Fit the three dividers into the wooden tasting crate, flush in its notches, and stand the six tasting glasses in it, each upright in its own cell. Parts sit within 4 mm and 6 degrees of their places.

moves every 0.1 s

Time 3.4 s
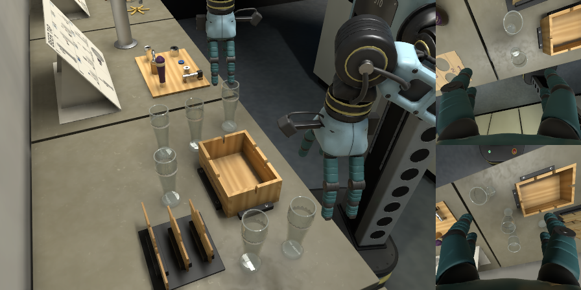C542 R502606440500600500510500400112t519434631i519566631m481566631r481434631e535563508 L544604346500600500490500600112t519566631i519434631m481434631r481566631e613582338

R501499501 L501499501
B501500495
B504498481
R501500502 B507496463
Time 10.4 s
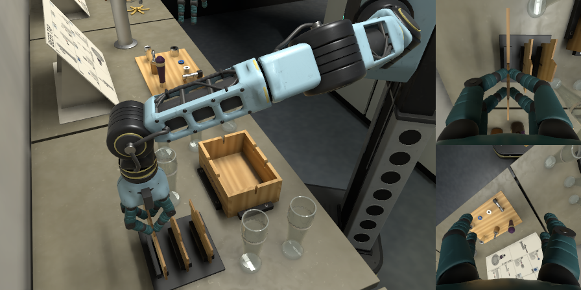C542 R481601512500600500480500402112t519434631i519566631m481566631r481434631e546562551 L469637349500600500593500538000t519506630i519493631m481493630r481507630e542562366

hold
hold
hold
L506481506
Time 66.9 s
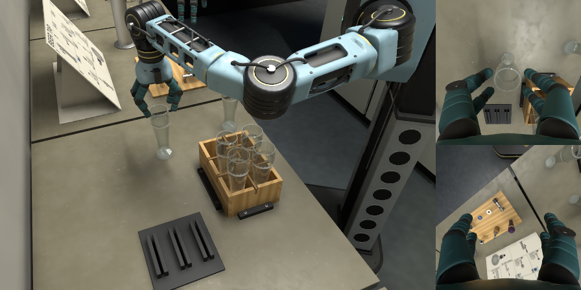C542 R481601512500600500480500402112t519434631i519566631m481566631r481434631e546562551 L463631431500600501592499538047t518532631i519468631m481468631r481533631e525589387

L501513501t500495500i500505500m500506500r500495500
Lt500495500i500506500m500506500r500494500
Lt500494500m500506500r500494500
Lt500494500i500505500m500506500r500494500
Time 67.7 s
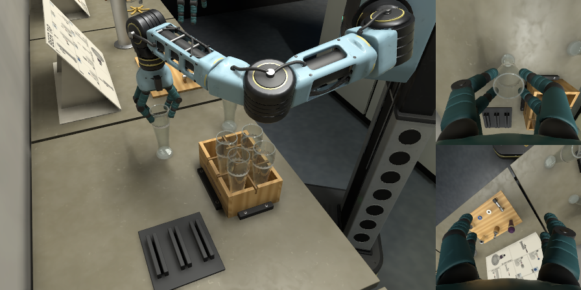C542 R481601512500600500480500402112t519434631i519566631m481566631r481434631e546562551 L463635431500600501592499538032t519524631i519476631m481475631r481525631e525590387

Lm500519494
Li500517494r500481494
L502492500
L502480500
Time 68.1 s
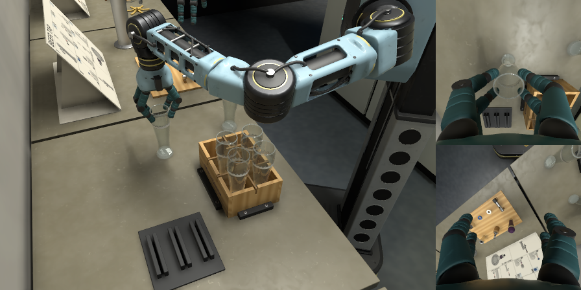C542 R481601512500600500480500402112t519434631i519566631m481566631r481434631e546562551 L463634431500600501592499538030t519523630i519477631m481476631r481525631e525590387

L501467500
L501456501
L502458501
L502471501
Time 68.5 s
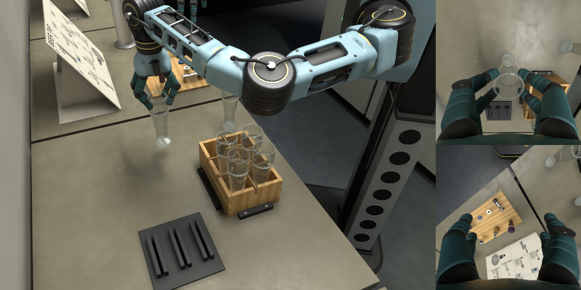C542 R481601512500600500480500402112t519434631i519566631m481566631r481434631e546562551 L463623431500600501592500538029t519523630i519477631m481476631r481525631e524586388

L502486501
hold
hold
hold
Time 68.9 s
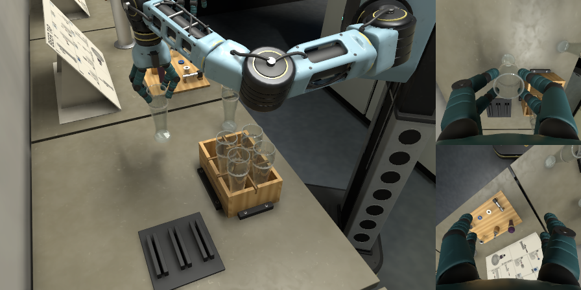C542 R481601512500600500480500402112t519434631i519566631m481566631r481434631e546562551 L463620431500600501592499538029t519523630i519477631m481476631r481525631e524585388

L514491495e504495490
L527483490e512489475
L541475484e518482464
L549471481e522481461
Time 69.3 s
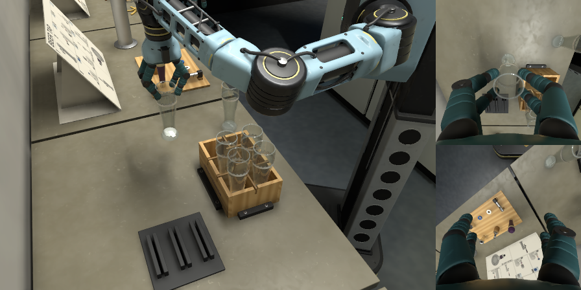C542 R481602512500600500480500402112t519434631i519566631m481566631r481434631e546562551 L471615427499600500592501538029t519523630i519477631m481476631r481525631e527582382

L553469480e525482464
L554469480e527481466
L553469480
L552471480
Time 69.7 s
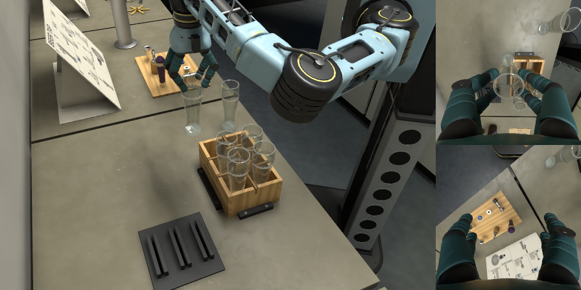C542 R481602512500600500480500402112t519434631i519566631m481566631r481434631e546562551 L487605421499600501592501538029t519523630i519477631m481476631r481525631e536576369

L546478482
L538490485
L525511491
L514531496
